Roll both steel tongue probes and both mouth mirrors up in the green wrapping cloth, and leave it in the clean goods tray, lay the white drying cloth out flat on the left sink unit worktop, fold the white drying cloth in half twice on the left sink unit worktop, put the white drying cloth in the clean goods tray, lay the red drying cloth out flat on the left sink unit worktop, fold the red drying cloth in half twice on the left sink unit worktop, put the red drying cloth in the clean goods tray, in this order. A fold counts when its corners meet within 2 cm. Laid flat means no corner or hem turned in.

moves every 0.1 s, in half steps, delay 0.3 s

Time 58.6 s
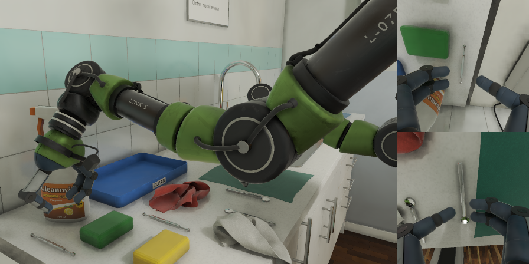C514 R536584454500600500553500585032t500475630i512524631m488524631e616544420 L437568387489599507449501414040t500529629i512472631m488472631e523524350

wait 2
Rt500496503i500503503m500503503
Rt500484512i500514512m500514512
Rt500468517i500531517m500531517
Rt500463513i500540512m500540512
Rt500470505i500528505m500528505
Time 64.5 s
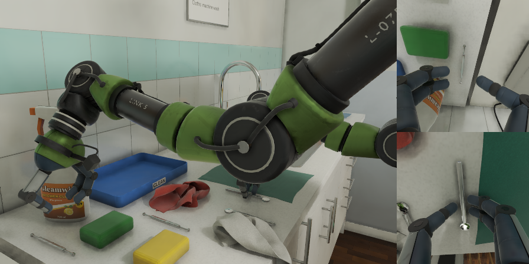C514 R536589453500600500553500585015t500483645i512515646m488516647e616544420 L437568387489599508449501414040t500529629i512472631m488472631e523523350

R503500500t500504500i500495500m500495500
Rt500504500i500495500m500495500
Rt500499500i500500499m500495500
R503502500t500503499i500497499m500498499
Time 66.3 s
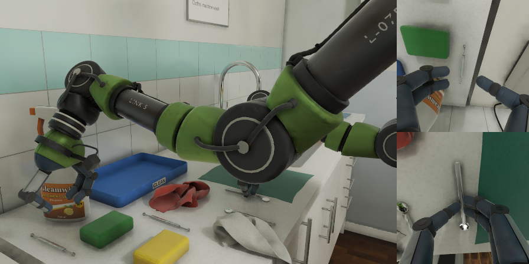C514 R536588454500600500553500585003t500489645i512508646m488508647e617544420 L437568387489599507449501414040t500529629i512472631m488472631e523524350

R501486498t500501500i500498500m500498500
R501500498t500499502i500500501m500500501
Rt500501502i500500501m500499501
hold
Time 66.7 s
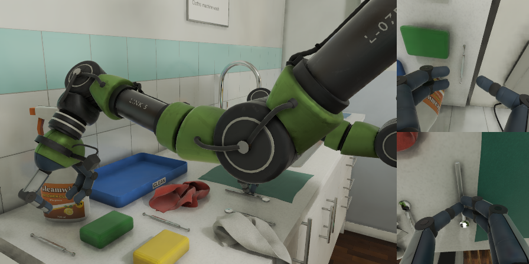C514 R536586454500600500553500585000t500493643i512504645m488505645e616544420 L437568387489599507449501414040t500529629i512472631m488472631e523524350

R503500500t500500499
Rt500504498i500495499m500496499
Rt500506497i500494498m500495498
R503496500t500504498i500497498m500497498
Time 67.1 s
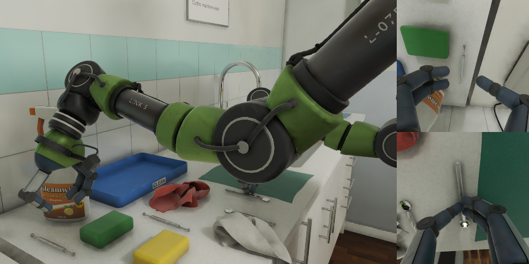C514 R536587454500600500553500585000t500493645i512504646m488504646e616544420 L437568387489599507449501414040t500529629i512472631m488472631e523524350

R504492498t500501500i500500499m500500499
R504486498t500490501i500511500m500511500
R505484497t500486501i500514501m500514501
Rt500488501i500513501m500513501
hold
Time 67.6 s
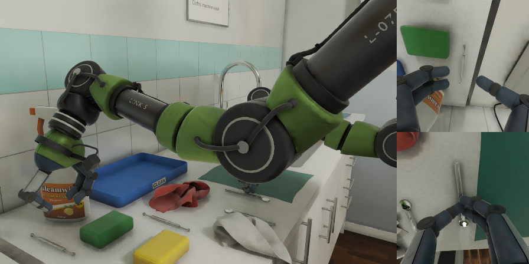C514 R537586454500600500553500585000t500493644i512505646m488505646e617544420 L437568387489599507449501414040t500529629i512472631m488472631e523524350

hold
Rt500499500
hold
hold
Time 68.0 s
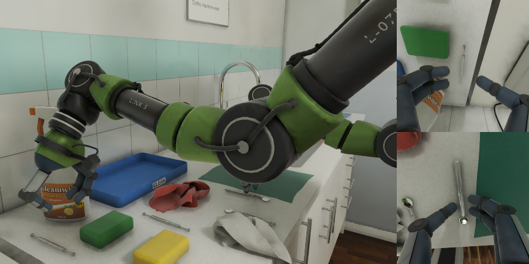C514 R537585453500600500553500585020t500481645i512518647m488518647e617544420 L437568387489599507449501414040t500529629i512472631m488472631e523524350

Rt500499500i500501500m500501500
Rt500489503i500511503m500511503
Rt500473505i500527504m500530505
R501498498t500454502i500545502m500542502
Rt500455498i500546498m500542498
Ri500532495m500530495
Rt500484496i500517496m500519496
hold
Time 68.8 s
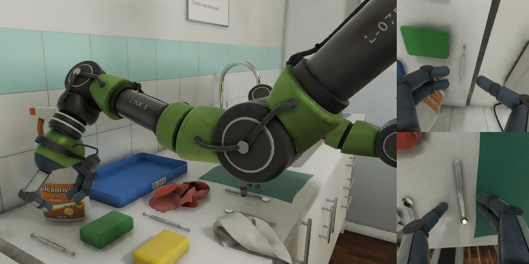C514 R537585453500600500553500585083t500449650i512549652m488549651e617544420 L437568387489599507449501414040t500529629i512472631m488472631e523524350

Ri500503499m500504499
Rt500504500i500496500m500496500
R503500500499502502500
R503502500t500510500i500490500m500490500
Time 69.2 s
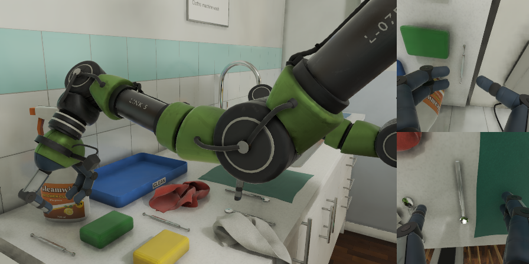C514 R537585453500600500553500585126t500425646i512574647m488574647e617544420 L437568387489599507449501414040t500529629i512472631m488472631e523524350

R503504500t500510499i500490499m500489499
R501506498499500502500t500510499i500490499m500489499
R501506498t500510499i500490499m500489499
R501506498499500502500t500511500i500489500m500488500
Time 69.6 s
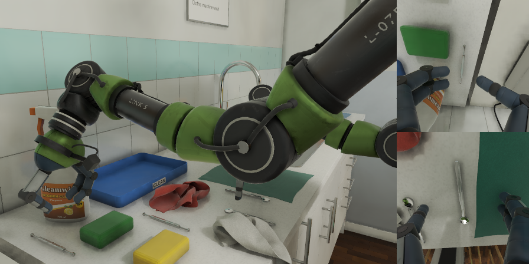C514 R537585453500600500553500585112t500435646i512564647m488564647e617544420 L437568387489599507449501414040t500529629i512472631m488472631e523524350

R503504500499500502500t500512500i500488500m500487500
R503504500496500502500t500512499i500487498m500487496
R503504500t500512494i500488493m500488491
R501506498t500512489i500487488m500487485
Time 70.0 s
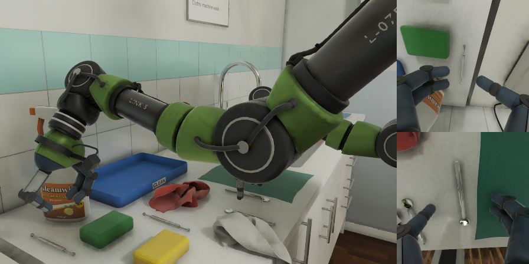C514 R537586453499600499553501585086t500447646i512551647m488550646e617544420 L437568387489599507449501414040t500529629i512472631m488472631e523524350

R501506498499500502500t500513485i500487486m500488488
R501508498t500511489i500489490m500489492
R501516498t500511494i500490495m500489498
R501524498t500510498i500491498m500489499
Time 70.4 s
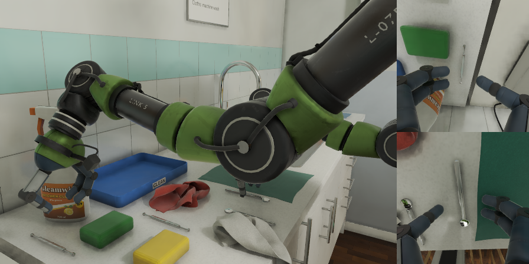C514 R537587453498600497553503585054t500463636i512534636m488533633e617544420 L437568387489599507449501414040t500529629i512472631m488472631e523524350

R503526500t500512499i500489499m500495499
R503522500t500506500i500495500m500494500
Rt500505500i500495500
R501506498t500502499i500499500m500497500
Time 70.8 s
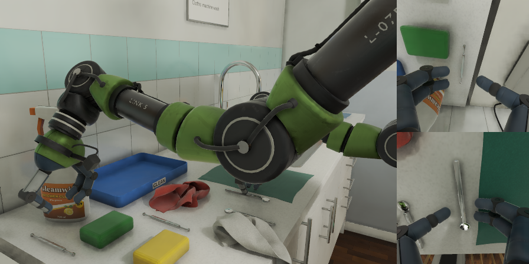C514 R537590453498600497553504585029t500476630i512523631m488521631e618544420 L437568387489599507449501414040t500529629i512472631m488472631e523524350

Rt500501500
Rt500501500i500499500
hold
hold
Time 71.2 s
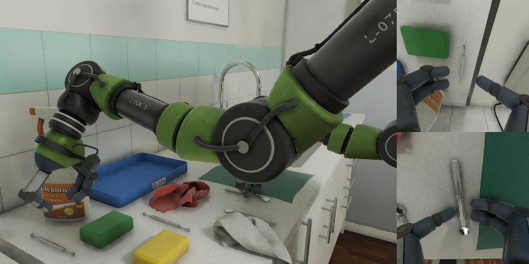C514 R537592453498600497553504585021t500480630i512519630m488518631e618544420 L437568387489599507449501414040t500529629i512472631m488472631e523524350

R501504498i500499500
R501510498
R502514497
R504512498
hold
R503508500498500499500
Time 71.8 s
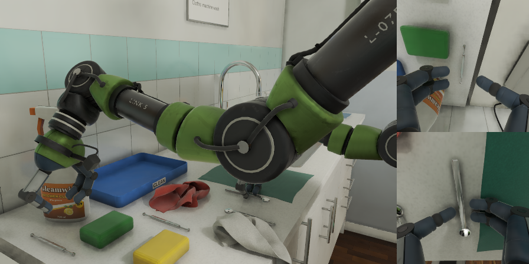C514 R537593453498600497553504585020t500481629i512518630m488518630e618544420 L437568387489599508449501414040t500529629i512472631m488472631e523523350

Rt500499501m500500501
hold
R503506500i500500501
hold
